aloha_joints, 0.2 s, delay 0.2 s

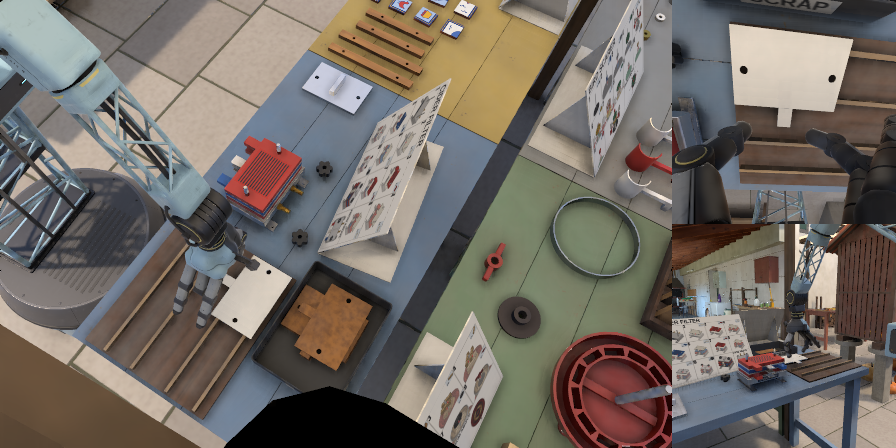R joints -6 47 -7 102 5 32 89, 729 -5 75, -1 -4 -100, -4 -100 4, 71, tips 0 -56 176, 30 125 157, 0 38 168, -30 124 157. Torso joints 580. Base. Camera 1105 -264 1222, -16 38 -91, 89 45 3
[-0.097, 0.821, -0.118, 1.776, 0.091, 0.559, 1.548, 0.47, 0.000, -0.056, 0.176, 0.030, 0.125, 0.157, 0.000, 0.038, 0.168, -0.030, 0.124, 0.157, 0.580, 0.000, 0.000, 0.000]

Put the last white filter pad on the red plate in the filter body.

[-0.099, 0.835, -0.130, 1.774, 0.107, 0.544, 1.576, 0.32, 0.000, -0.040, 0.163, 0.030, 0.125, 0.156, 0.000, 0.029, 0.160, -0.030, 0.125, 0.157, 0.580, 0.000, 0.000, 0.000]
